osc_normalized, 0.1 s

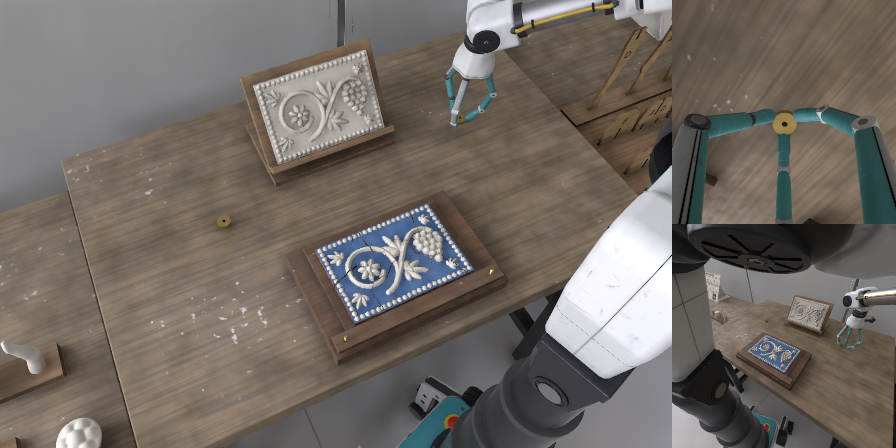R 506 -432 36, 0 0 -100, -98 19 0, 22, tips 0 -17 199, 15 9 199, -15 8 199. Base. Camera 26 398 997, 40 -37 -84, -68 -73 0

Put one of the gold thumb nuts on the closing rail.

[-0.066, 0.062, 0.074, 0.001, 0.000, 0.029, 0.92, 0.000, 0.000, 0.000, 0.000, 0.000, 0.000, 0.000, 0.000, 0.000, 0.000, 0.000, 0.000]
